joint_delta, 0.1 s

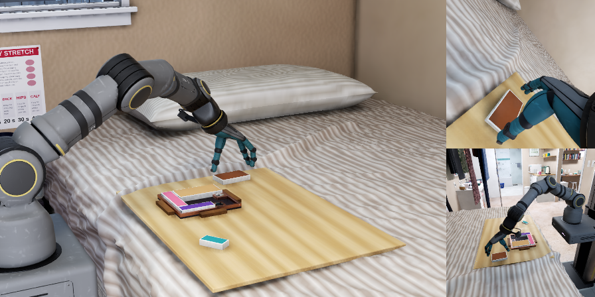R joints -5 56 43 67 -71 46 61, 613 269 45, 0 0 -100, 100 8 0, 81, tips 12 -12 103, 18 90 104, 3 91 105. Torso joints 505. Base. Camera -90 -1203 546, 40 87 -27, 91 -42 -2

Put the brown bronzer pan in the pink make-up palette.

R504518508502472496518500t500500500i500500500m500500500 B500500500
